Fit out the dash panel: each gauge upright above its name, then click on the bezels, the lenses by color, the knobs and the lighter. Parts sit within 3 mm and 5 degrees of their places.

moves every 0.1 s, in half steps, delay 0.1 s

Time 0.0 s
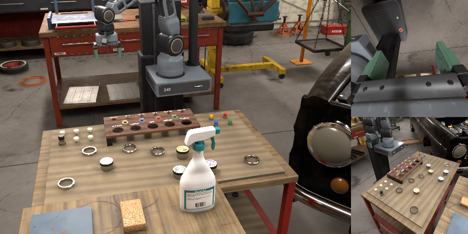C525 R423632682501600500404501474094e485554734

hold
B505500498
B518500492
B531500486
B535499484
B527500487
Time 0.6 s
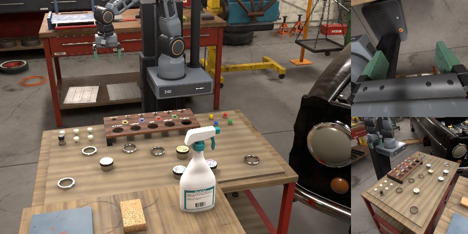C525 R424632674501600500403501476094e486554727

B512500495
hold
hold
hold
hold
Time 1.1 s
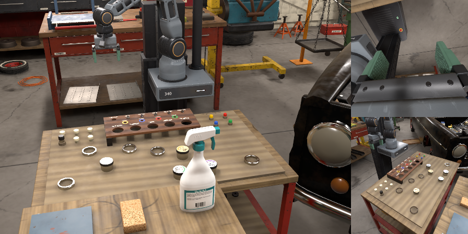C525 R424632671501600500402501478094e487554720

hold
hold
R503500497500500500474
R514506489
R529512478500500503500
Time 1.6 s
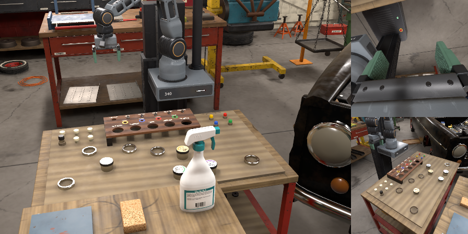C525 R424632671501600500402501478094e488554720

R554522458500498503500
R577530442500496500500
R588534433499494499500
R593536429499494499500
R594538428499494499500
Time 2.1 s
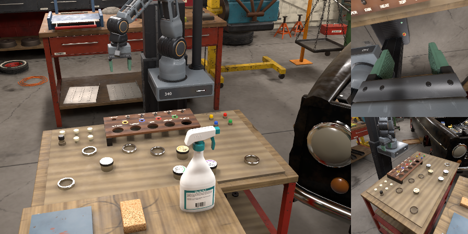C525 R443639657500600500403500475068e490553719

R596538427499494499500
R596538427499494499500
R596538427499492499500
R594538425499492499500
R594538425499494499500
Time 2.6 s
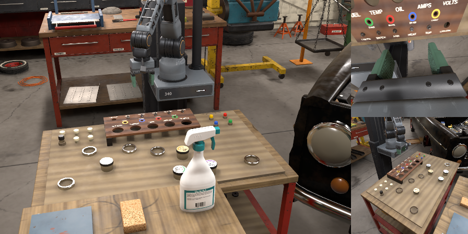C525 R469650638500600500405500469068e491555709

R596538427499494499500
R596536427499492499500
R596536427499492499500
R596538427499494499500
R596540427499494499500
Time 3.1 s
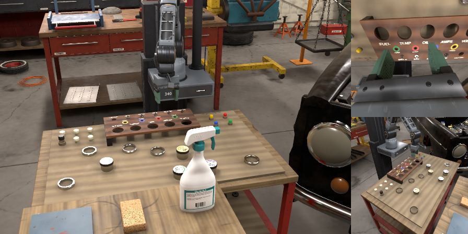C525 R495660619500600500407500463068e496562691

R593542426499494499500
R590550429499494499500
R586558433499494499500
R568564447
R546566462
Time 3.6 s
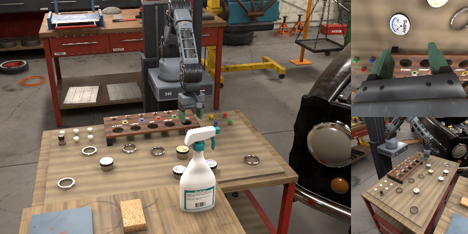C525 R520674601500600501409500458068e506576673

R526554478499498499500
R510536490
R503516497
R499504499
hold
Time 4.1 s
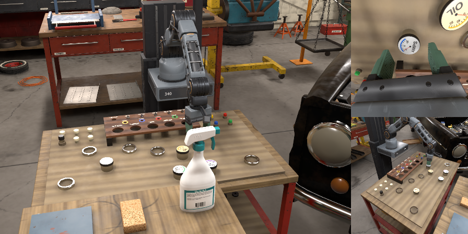C525 R525684597500600500410500457068e510585666

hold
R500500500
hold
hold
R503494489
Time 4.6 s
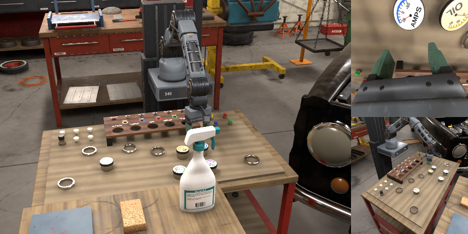C525 R525684597500600500410500457068e510585665

R507488472
R513492449
R518500437
R513510452
R506516475499500501500
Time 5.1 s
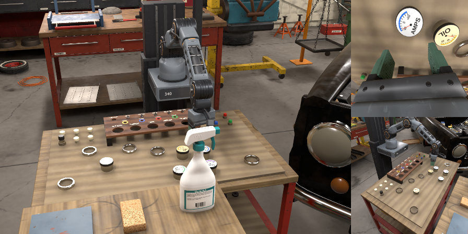C525 R528683586500600500410501457068e511593661

R502510490
hold
R500500500
hold
R500498500
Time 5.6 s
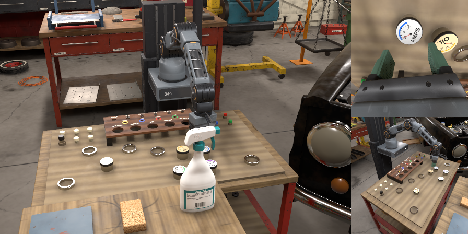C525 R528685584500600500410500457068e512597659

R500492494
R502488487
R505494476
R509502469
R508508476
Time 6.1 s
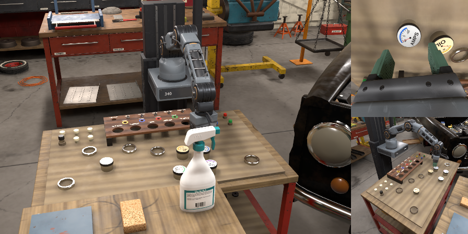C525 R529684580500600500410500457068e512599658

R503512489
R499508496500502500500
hold
R500500500500500500500
hold
R501502499
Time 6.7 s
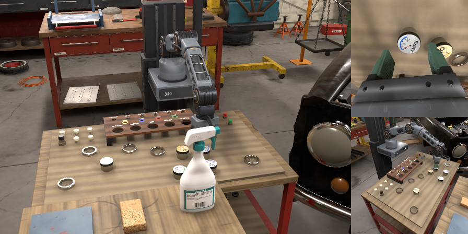C525 R530685578500600500409500458068e513605655

R501512499
R500522500
R500528500
R500530500500500500470
R500526500
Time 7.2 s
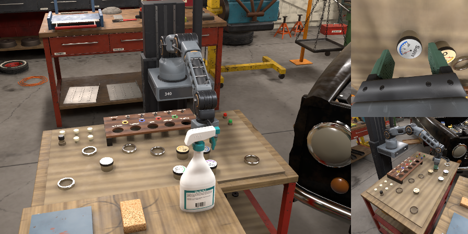C525 R530690578500600500409500458068e513607655

R501520499
R500512500
hold
hold
hold
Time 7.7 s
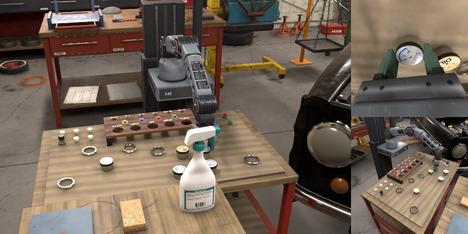C525 R530694578500600500409500458051e513610654

hold
hold
R500484500
R499468501
R488452508500508500500
R474442516500518500500
